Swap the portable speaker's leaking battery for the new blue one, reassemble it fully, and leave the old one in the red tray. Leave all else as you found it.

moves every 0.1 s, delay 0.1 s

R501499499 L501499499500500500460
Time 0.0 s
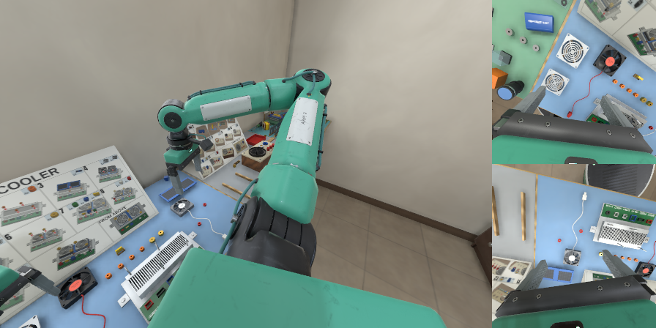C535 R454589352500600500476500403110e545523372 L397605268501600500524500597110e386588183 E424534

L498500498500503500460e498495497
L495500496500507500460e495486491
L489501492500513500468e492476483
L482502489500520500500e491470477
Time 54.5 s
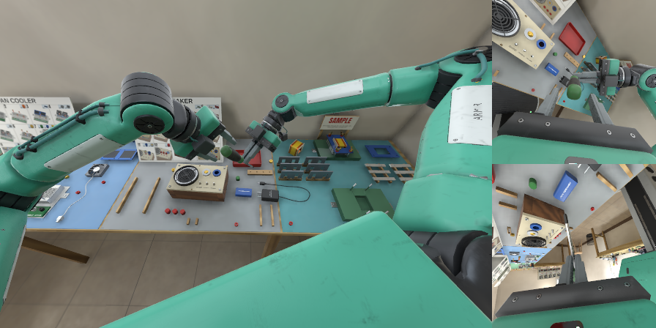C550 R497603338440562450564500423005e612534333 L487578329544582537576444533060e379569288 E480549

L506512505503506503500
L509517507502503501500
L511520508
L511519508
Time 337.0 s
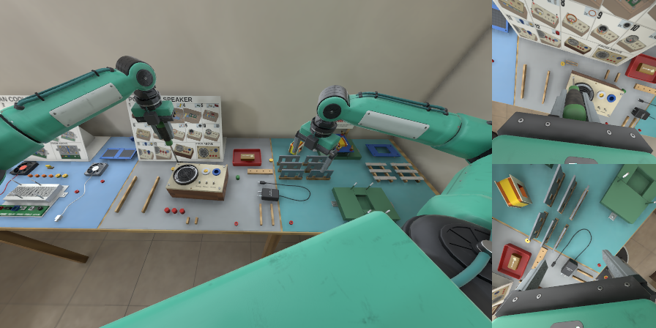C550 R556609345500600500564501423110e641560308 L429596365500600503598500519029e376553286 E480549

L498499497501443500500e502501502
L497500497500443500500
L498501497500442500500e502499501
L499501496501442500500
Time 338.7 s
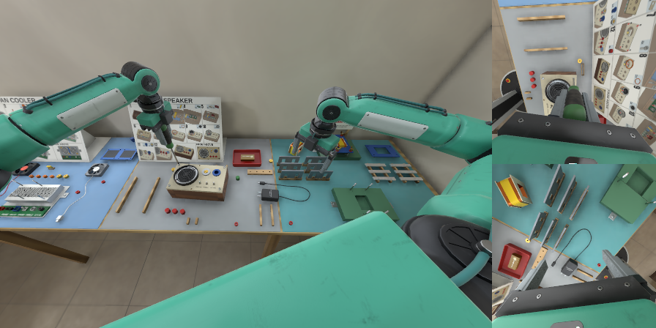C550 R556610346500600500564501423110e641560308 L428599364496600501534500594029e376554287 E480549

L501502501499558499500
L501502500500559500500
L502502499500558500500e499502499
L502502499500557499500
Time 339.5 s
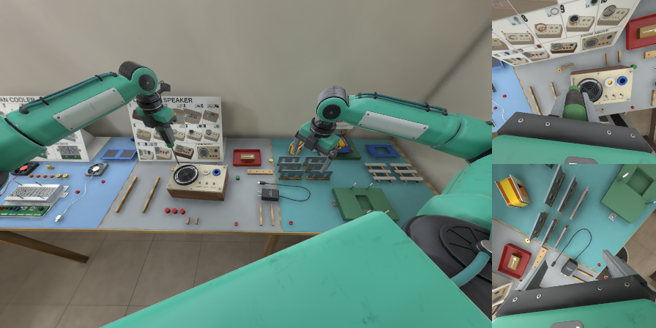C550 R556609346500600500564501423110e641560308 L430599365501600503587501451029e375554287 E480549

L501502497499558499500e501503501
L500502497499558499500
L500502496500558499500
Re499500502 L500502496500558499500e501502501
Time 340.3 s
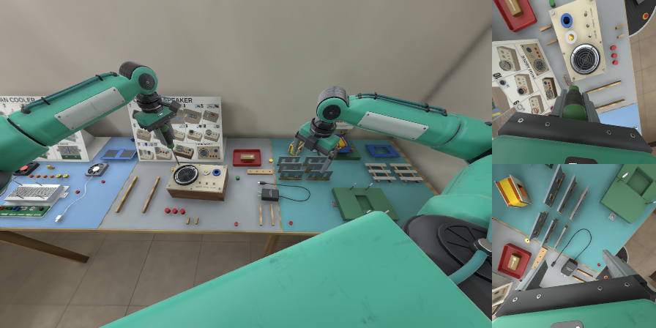C550 R556610346500600500564501423110e640561308 L430599363502600498430500428029e376556287 E480549

L498502497500558499500
L498501497500554499500
L498496498500534499500
L499491499500507499500
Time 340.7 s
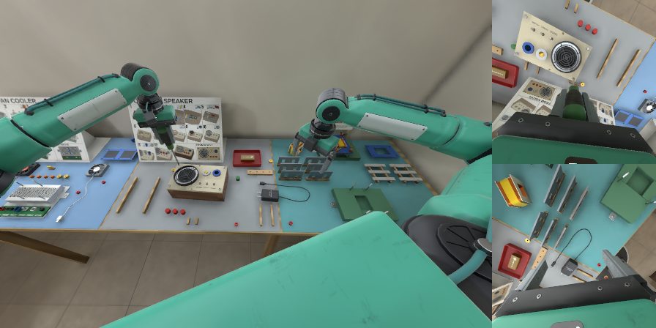C550 R556610346500600500564501423110e641561308 L430600363500600497400500491029e376556287 E480549

L501490499500477499500e501494500
L502495498500455500500e502497502
Re499501502 L501497499500444500500e500500500
L501498500500442500500
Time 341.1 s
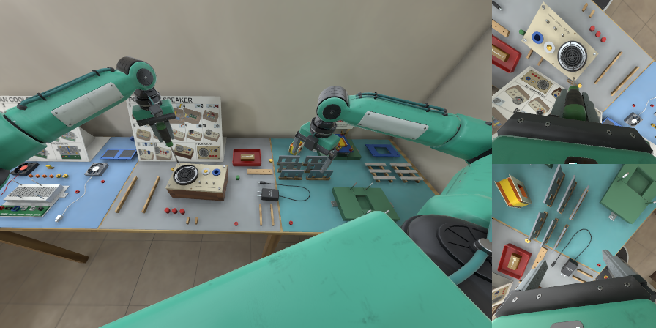C550 R556610345500600500564501423110e640562308 L430597363502600497414501449029e376554287 E480549

L500500501500443500500
L501498502501443500500e501499501
L500499500501443500500
L499499500500443500500e501498501
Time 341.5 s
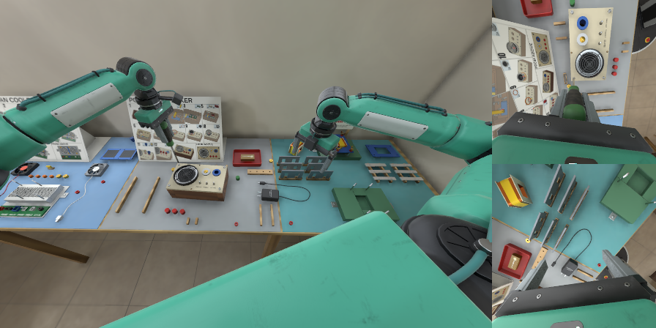C550 R556610345500600500564501423110e641561308 L431597364504600500482501402029e376554287 E480549

L499500501500443500500
L499499501501442500500
L498499500501441500500e501498501
L497498500500442499500
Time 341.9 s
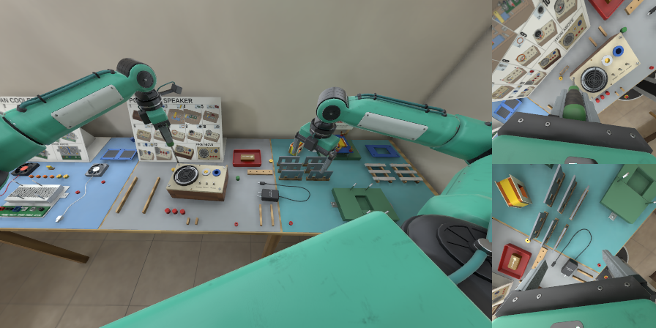C550 R556610345500600500564501423110e641561308 L431597364502600503563500422029e375554286 E480549

L498498500500443499500
L498499499500443500500e502497501
L497499499501442500500
L497499498501443500500
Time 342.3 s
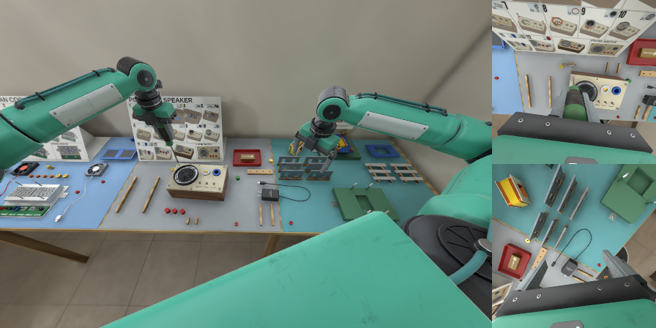C550 R556609345500600500564501423110e641561308 L430596365500600503600500497029e376552286 E480549

L497499497500442500500e502498501
L498499497500442500500
L498499498501443500500
L498500497501443500500e502500502
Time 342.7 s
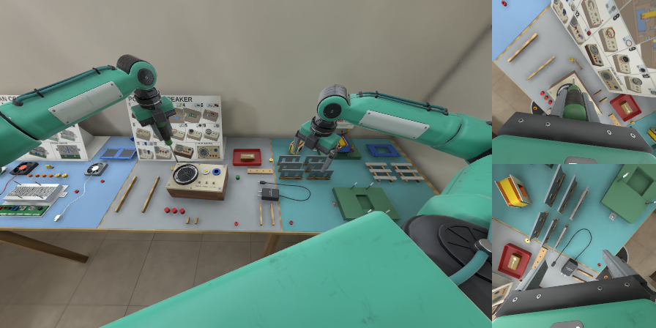C550 R556608345500600500564501423110e641561308 L429595365497600502567500574029e376550287 E480549

L498500496501442500500
L499500496501446500500
L500500497500467500500
L500499499500487499500
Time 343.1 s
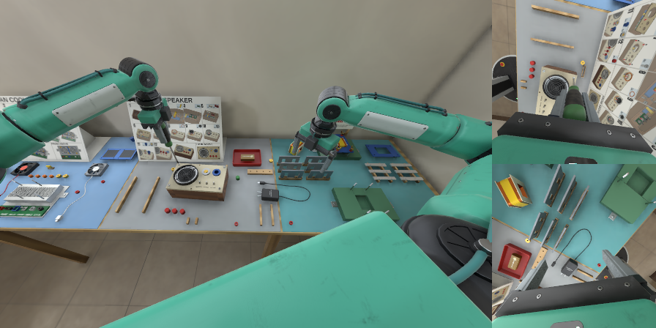C550 R556609346500600500564501423110e641561308 L428597364497600500494500600029e376552287 E480549

hold
L499499498
hold
hold
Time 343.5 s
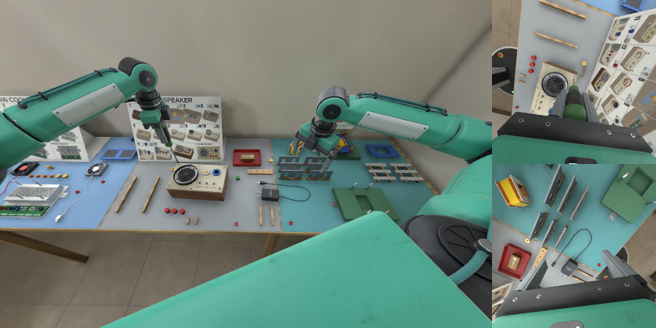C550 R556609345500600500564501423110e641561308 L428597364497600499489500599029e376552287 E480549

L499500498
L499502498500500501500
L499505498
L499507499500504500500e502501502
L499505500500524500500
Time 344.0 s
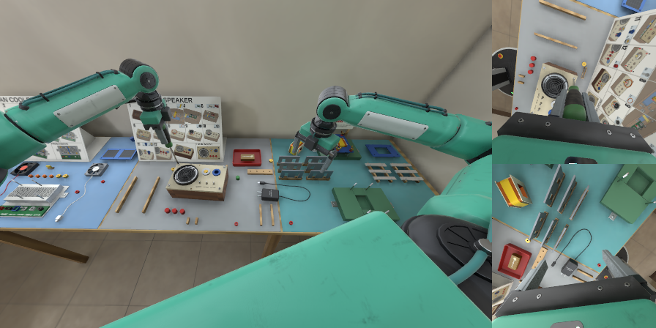C550 R556609346500600500564501423110e641561308 L428599364497600500490500600029e376552287 E480549

L499502500500545500500
L500502500500556500500e499502499
L500502501499559500500
L501502501499559501500
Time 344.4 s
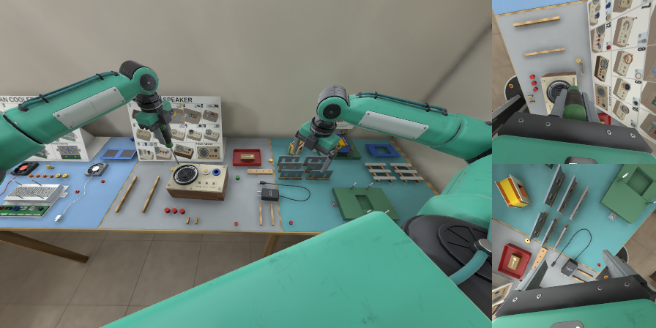C550 R555609346500600500564501423110e640561308 L428598365497600502553499585029e376552287 E480549

L501502500499558500500e500500500
L501502499500558500500
L501502499500559500500
L502502499500559500500
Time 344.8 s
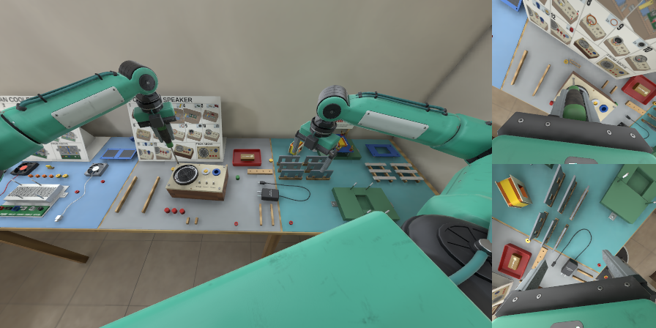C550 R555609346500600500564501423110e640561308 L429599365499600504597500526029e375552286 E480549

L502502499499559500500e502503502
L502502498500559500500
L501502497500559500500
L501502496500558500500e501501501
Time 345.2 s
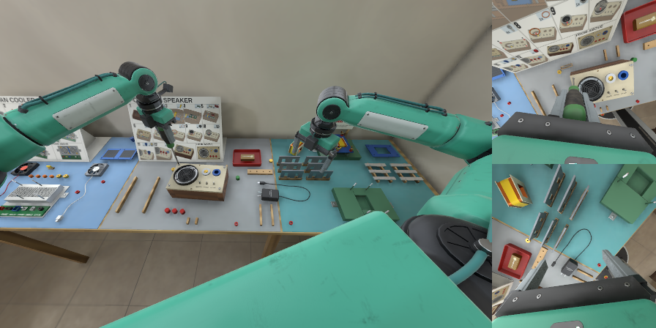C550 R556610346500600500564501423110e640561308 L430599365502600503575500434029e375554286 E480549

L501502497500559500500
L500502496499558500500
L500502496499558500500
L499502496499559500500e503502503
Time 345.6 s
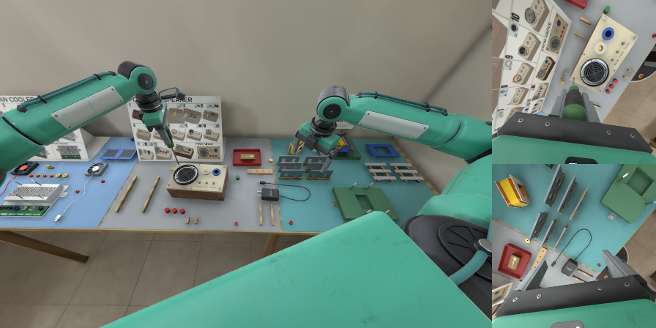C550 R556609346500600500564501423110e640561308 L430599364503600501510501400029e375554287 E480549

L498502496499558500500e503500503
L498502496499559499500e502502502
Re499504502 L498502497499559500500e502502502
L497502497499559500500
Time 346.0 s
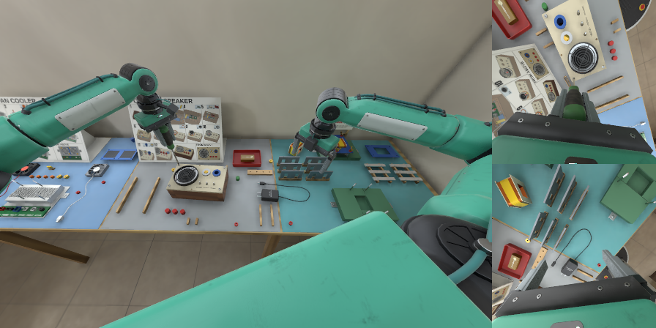C550 R555610346500600500564501423110e640561308 L430600363503600498431500428029e376555287 E480549

L497501498499554500500
L498496498499533500500
L499491498500507500500
L500490498500477500500e500493499
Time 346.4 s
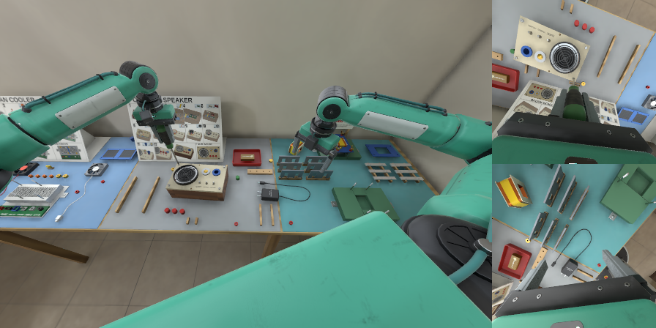C550 R556609346500600500564501423110e640561308 L429599363500600497400500491029e376554287 E480549

L501494498501455500500e500496500
L502497499501444500500e501499501
L502500500501443499500
L501499501500443499500e501500501
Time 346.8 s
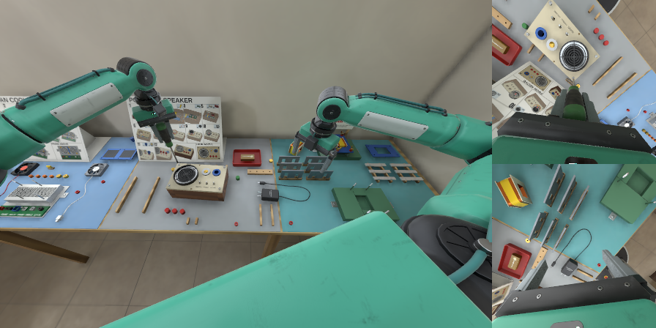C550 R556609346500600500564501423110e641561308 L430596363502600498420500440029e376553287 E480549

L500499501500443500500
L500498501501443500500
L500499500501442500500e500500500
L499499501500443500500
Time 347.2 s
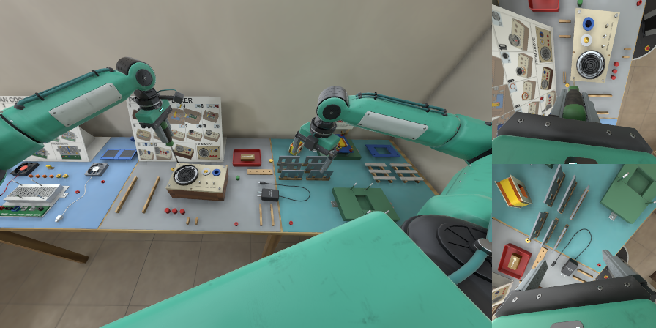C550 R556609345500600500564501423110e641561308 L431597364504600501503501400029e375553286 E480549

L498499501500442500500e501496500
L498500500501443500500
L498498500501443500500
L498498500501442499500e502498502
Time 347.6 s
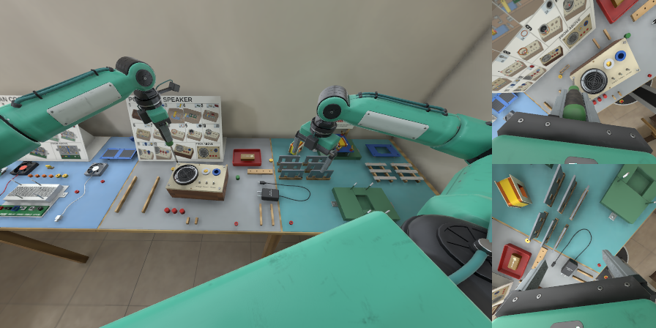C550 R556609345500600500564501423110e641561308 L430596364502600503571501430029e375551286 E480549

L497499499501442499500
L497499499501443500500
L497499498500443500500e502498501
L497499498500442500500
